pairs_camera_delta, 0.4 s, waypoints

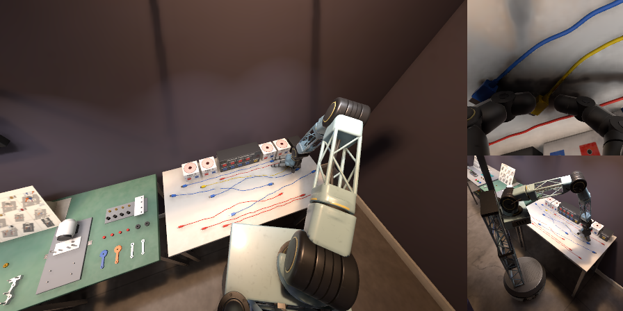R 437 86 1295, 3 40 92, -97 -20 11, 21, tips 0 -23 158, 30 124 158, 0 21 160, -30 125 157. Base. Head 6 53. Camera 1992, 0 -61 -80

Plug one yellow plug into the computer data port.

position x=+3 y=+0 z=+4 rotation rx=+0.5 ry=+0.3 rz=+0.4 grip=-21 thumb thumb_x=+0 thumb_y=+7 thumb_z=+0 index index_x=+0 index_y=+2 index_z=-1 middle middle_x=+0 middle_y=-7 middle_z=+0 ring ring_x=+0 ring_y=+0 ring_z=+0 | base forward=+0 left=+0 turn_left=+0.0
